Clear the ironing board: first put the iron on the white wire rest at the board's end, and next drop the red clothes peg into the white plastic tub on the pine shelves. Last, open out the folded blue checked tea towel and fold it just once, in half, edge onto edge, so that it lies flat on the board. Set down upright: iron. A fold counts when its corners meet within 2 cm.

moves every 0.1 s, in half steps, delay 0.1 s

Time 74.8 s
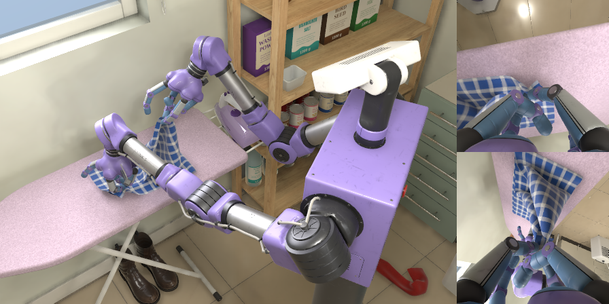C544 R444753551442579478520488403000t500504670i474500613m499519681r441500679 L404803518493600502467500405000t500498671i475500614m499483681r361500661

hold
hold
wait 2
R502500501498502499500 L498498499
R506498506496508500500 L496492495
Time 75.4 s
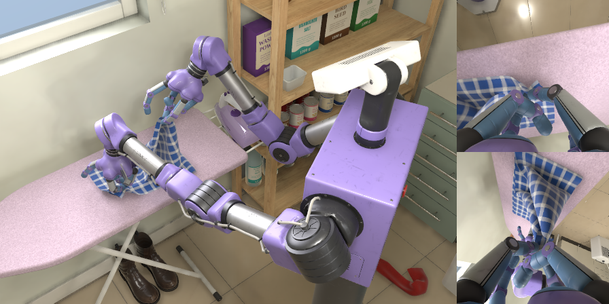C544 R444753551443579478519487403000t500504670i474500613m499519681r441500679 L404803518493600502467500405000t500498671i475500614m499483681r361500661

R511494513495516501500 L493488492502500501500
R516492521490524501500 L493484489503500502500
R520490525487528502500 L493484489
R522490529487532502500 L490482490501500503500
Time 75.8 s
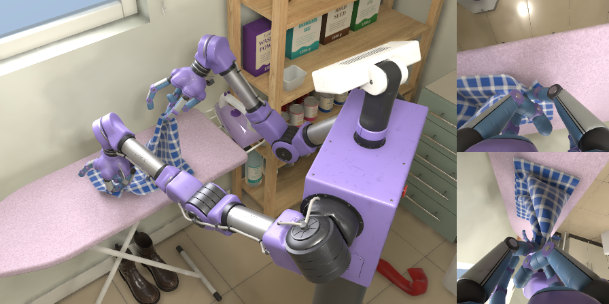C544 R446752555439577482506482402000t500504670i474500613m499519681r441500679 L402800516492600504467501405000t500498671i475500614m499483681r361500661

R523488527486532501500 L491482488502500504500
R522488526486532501500 L489478482502500504500
R521490528487532499500 L486474480502500504500
R522490529487534499500 L486470480502500504500
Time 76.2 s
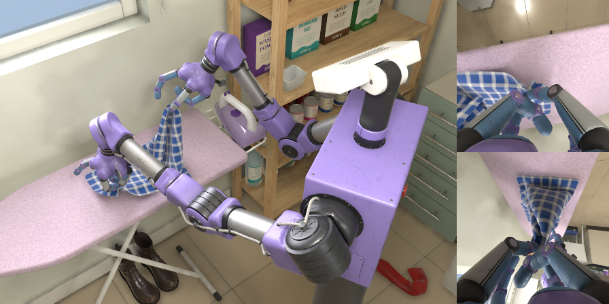C544 R451749561435575490482471406000t500504670i474500613m499519681r441500679 L400795513489599505467502406000t500498671i475500614m499483681r361500661

R523488527487534502500 L487472479502500504500
R523488527487532502500 L487470479504500505500
R522488529486532501500 L487470479504500505500
R521490528486532501500 L487472479502500504500
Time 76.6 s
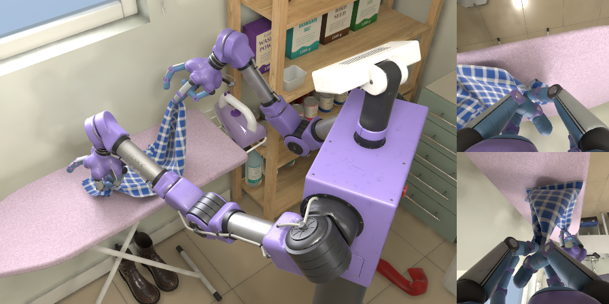C544 R456747568433574499460462417000t500504670i474500613m499519681r441500679 L397788509486599509467503406000t500498671i475500614m499483681r361500661

R522490526486532501500 L487472479502500504500
R523490525486534501500 L485470478503500506500
R521490524486534501500 L487470479503500506500
R522494517486532501500 L487470479502500504500
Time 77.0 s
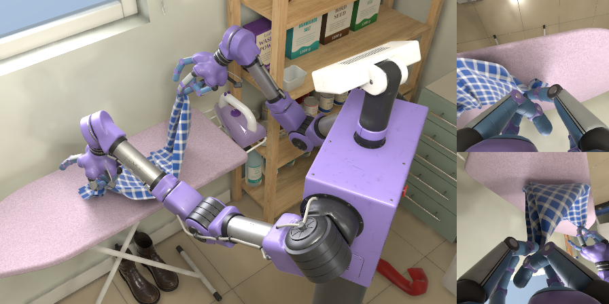C544 R461744574433574507441453434000t500504670i474500613m499519681r441500679 L394782504481598511467504406000t500498671i475500614m499483681r361500661

R523498513483530502500 L488472477502500504500
R524502507483530502500 L489472475503500506500
R526506503482530503500 L489472475503500506500
R525508501480530502500 L489472475502500504500
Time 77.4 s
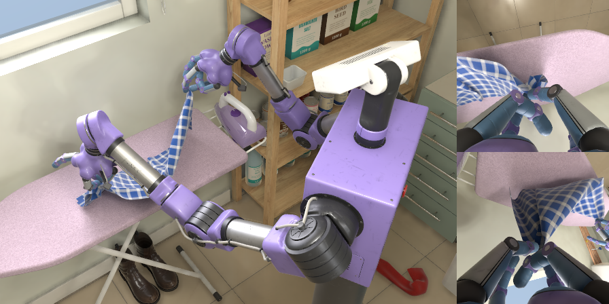C544 R466744576434574514429445456000t500504670i474500613m499519681r441500679 L391776499477596514466505406000t500498671i475500614m499483681r361500661

R525506501480528502500 L490470478502500504500
R525506501480528502500 L489470475503498506500
R525506501480530502500 L491472476503498506500
R523508500480530502500 L492474474501500505500
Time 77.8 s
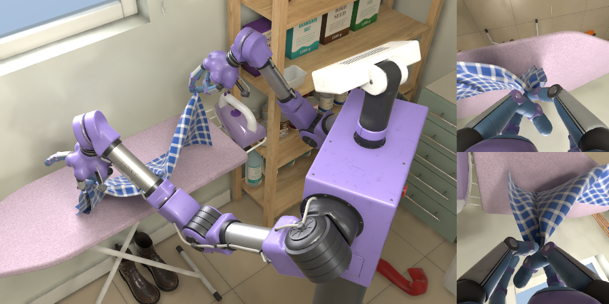C544 R472746576436575517423438482000t500504670i474500613m500519681r441500679 L389769494473595516467507406000t500498671i475500614m499483681r361500661

R523508500479528504500 L490474473501500505500
R525506501481528505500 L492472474503500506500
R526506499480528502500 L493472473503500506500
R524508495478528501500 L492476470501500505500
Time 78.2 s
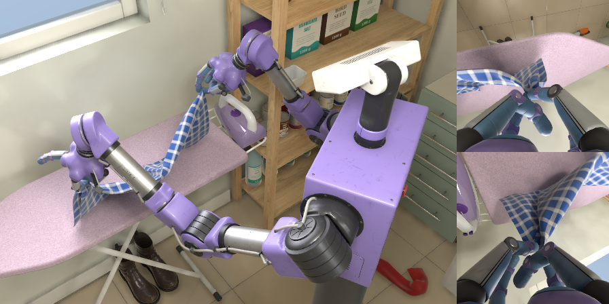C544 R477747576438576520424435509000t500504670i474500613m500519681r441500679 L387763488469593518466507406000t500498671i475500614m499483681r361500661

R526506492477528503500 L494478471501500505500
R527504486476526505500 L495478469503500506500
R526504478475524504500 L495478469503500506500
R527506474472522505500 L497482468501500505500
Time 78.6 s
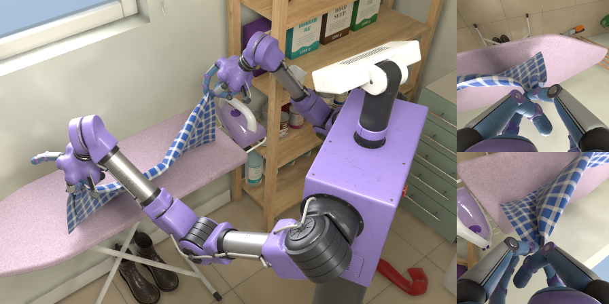C544 R483748574439577519431437535000t500504670i474500613m500519681r441500679 L385758481464591520466507406000t500498671i475500614m499483681r361500661

R527506474470520504500 L498486467501498505500
R529504473470520504500 L504492465501498505500
R528504472472522505500 L504496465500500504500
R529506470471520502500 L507498465500500504500
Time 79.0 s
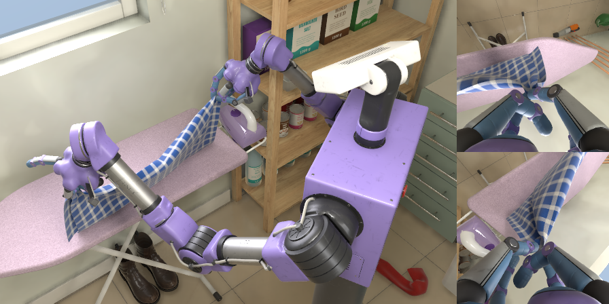C544 R489750568440579513441445559000t500503670i474500613m500519681r441500679 L386755474460589521466507406000t500498671i475500614m499483681r361500661

R529508466469518501500 L508498466501500505500
R533514459469516498500 L506500469500500504500
R538520450467510493500 L505500475500500504500
R540524447468504488500 L506502482
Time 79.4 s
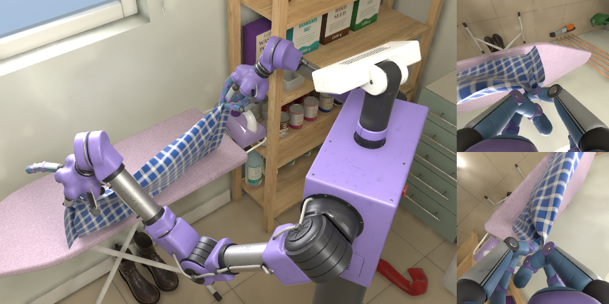C544 R496752559441581504451461577000t500503670i474500613m500519681r441500679 L387755467457588521466506406000t500498671i475500614m499483681r361500661

R539526449469502486500 L506502482
R531520458474502489500 L506500482499500502500
R520512470481500493500 L505502484
R510506483489498496500
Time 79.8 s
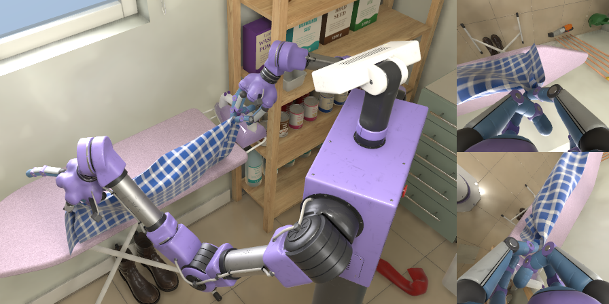C544 R504758549448585489451481585000t500503670i474500613m500519681r441500679 L388755463455587522466506406000t500498671i475500614m499483681r361500661

L501500498
hold
hold
L500500500
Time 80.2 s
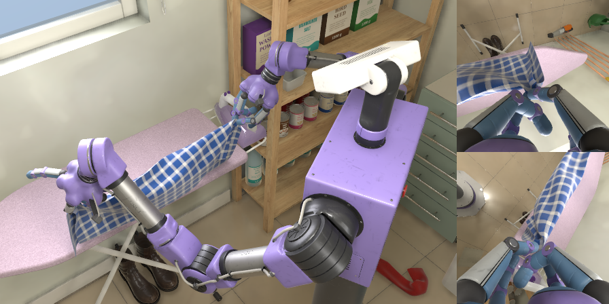C544 R505758547449585486450485585000t500503670i474500613m500519681r441500679 L388755463455587521466505406000t500498671i475500614m499483681r361500661

hold
hold
hold
hold
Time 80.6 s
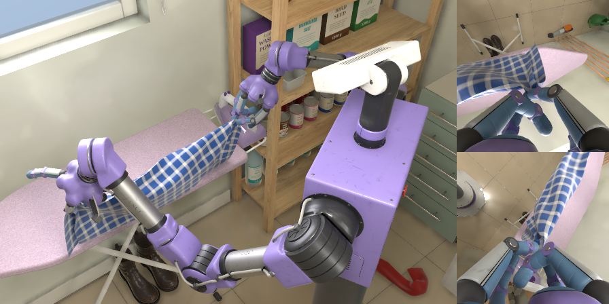C544 R505758547449585485450485585000t500503670i474500613m500519681r441500679 L388755463455587521466505406000t500498671i475500614m499483681r361500661

hold
hold
hold
hold
hold
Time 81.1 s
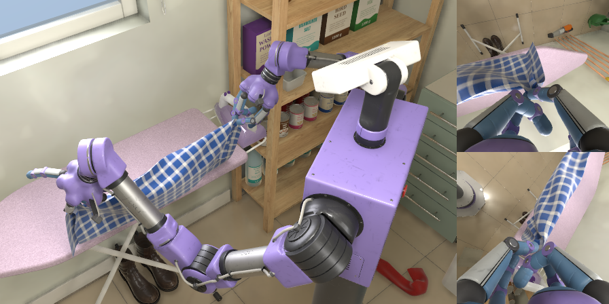C544 R505758547449585485450485585000t500503670i474500613m500519681r441500679 L388755463455587521466505406000t500498671i475500614m499483681r361500661

hold
R508480491498500499500 L506486490502500504500
R515462481498498496500 L514472476502500508500
R522460469496496491500 L521472464502498508500
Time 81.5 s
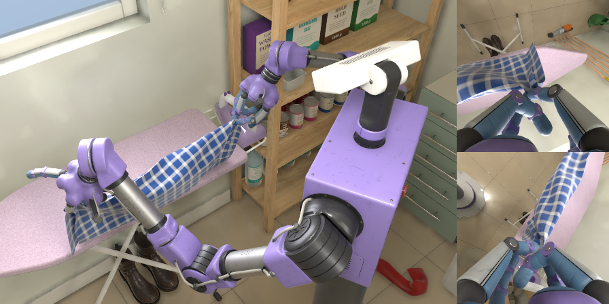C544 R505756546449585485450485585000t500503670i474500613m500519681r441500679 L389754462454586522466506406000t500498671i475500614m499483681r361500661

R524476463495494488500 L524488458501500505500
R522512466495492488500 L521522464497500501500
R519550474495494488500 L516552472496500495500
R510570490498498492500 L507568488494500490500
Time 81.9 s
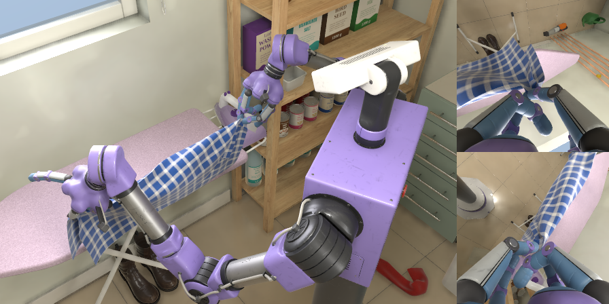C544 R510752539456588480445491583000t500503670i474500613m500519681r441500679 L394752454450584522466504406000t500498671i475500614m499483681r361500661

R500572500503500495500 L498572499494500487500
R497572510508502498500 L493572508495500485500
R490570517511504502500 L488570516495500485500
R483562525514506504500 L482564524494500487500
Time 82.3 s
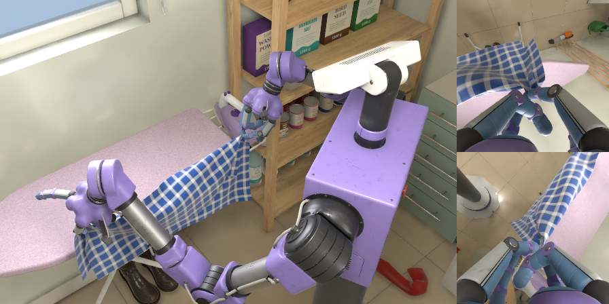C544 R510768538459589481445492583000t500503670i474500613m500519681r441500679 L394768453458589519466504406000t500498671i475500614m499483681r361500661

R477554533519508504500 L477556533495500488500
R469540542523510504500 L470544540496500491500
R465524549527512506500 L467532545499500495500
R463516552528512507500 L466520550499500497500
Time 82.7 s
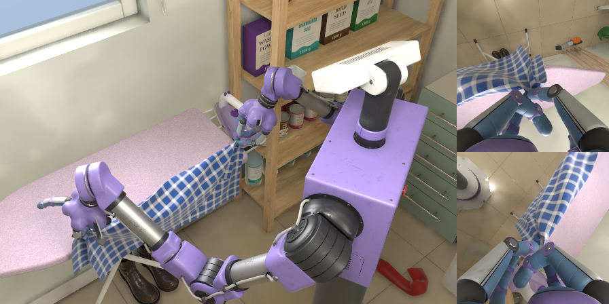C544 R505780546456590494449481584000t500503670i474500613m500519681r441500679 L389781460467593515466503406000t500498671i475500614m499483681r361500661

R461512551529510505500 L466516547
R463508548529508498500 L470514543502500501500
R466506543526506492500 L473512538502500501500
R468504539524504486500 L474510533
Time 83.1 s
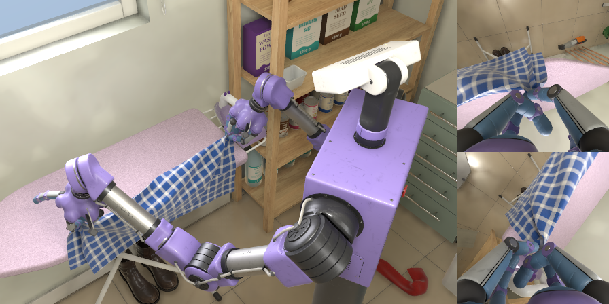C544 R497783557454588514455463582000t500503670i474500613m500519681r441500679 L382785470470594515466504406000t500498671i475500614m499483681r361500661

R467504541525504480500 L475510536502500501500
R462504542527502477500 L473510538
R462506542525502473500 L474512538
R462506545523502472500 L475512536
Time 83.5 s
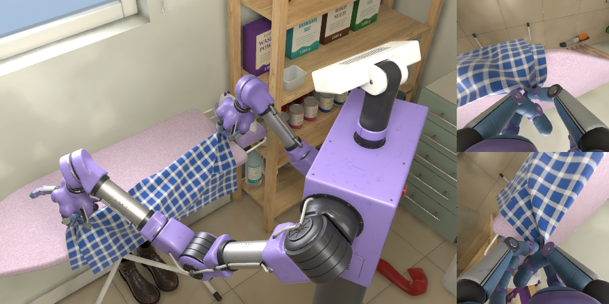C544 R490785566467589530451456575000t500503670i474500613m500519681r441500679 L377788477470594515467504406000t500498671i475500614m499483681r361500661

R461508544518502469500 L475512536502500501500
R462510542515504467500 L475512536
R463512543511504465500 L476514537
R462514545508504466500 L475516536503500502500
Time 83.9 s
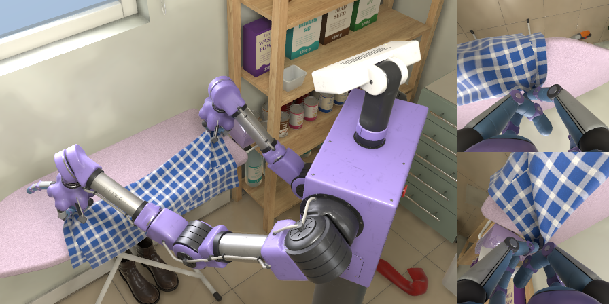C544 R483788576489590541442461571000t500503670i474500613m500519681r441500679 L371791485471594515466505406000t500498671i475500614m499483681r361500661

R459518550509504468500 L473518540
R457526551508504470500 L471518541502500504500
R458530552506504473500 L470518543504500505500
R459532555506504478500 L470520543506500506500
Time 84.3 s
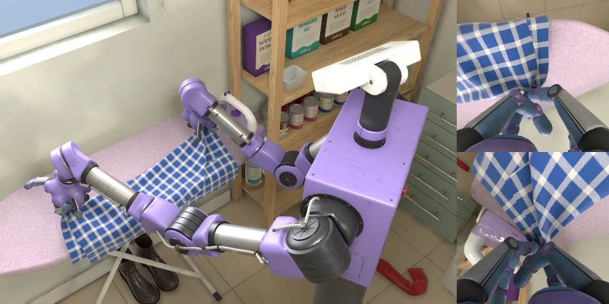C544 R475793586514588546435473571000t500503670i474500613m500519681r441500679 L365795494470594516466506406000t500498671i475500614m499483681r361500661

R457534554506502485500 L473520540507500511500
R459534555504502489500 L472520540508500514500
R461530556501502494500 L475522539512500516500
R460526553499502497500 L474520538513500517500
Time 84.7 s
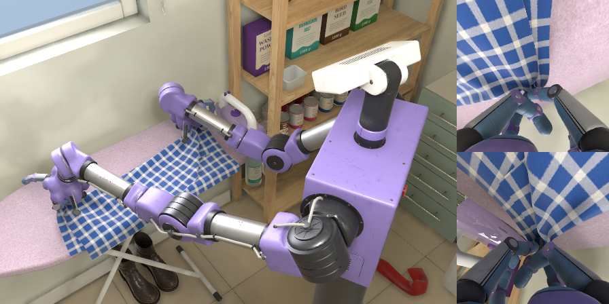C544 R467801597528583548434481572000t500503670i474500613m500519681r441500679 L359800503465591520466507406000t500498671i475500614m499483681r361500661

R470520543 L481518528512500516500
R478514531500500500500 L485510522509500512500
R483510525 L488510516507500511500
R484508523499500502500 L489508515507500508500
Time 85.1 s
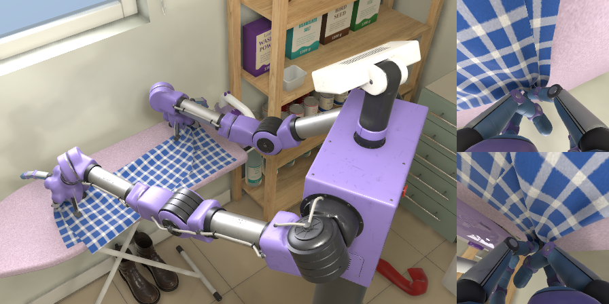C544 R460806606532583546434484574000t500503670i474500613m500519681r441500679 L355804509456586527465511407000t500498671i475500614m499483681r361500661

R492506514 L495508509504500505500
hold
hold
hold
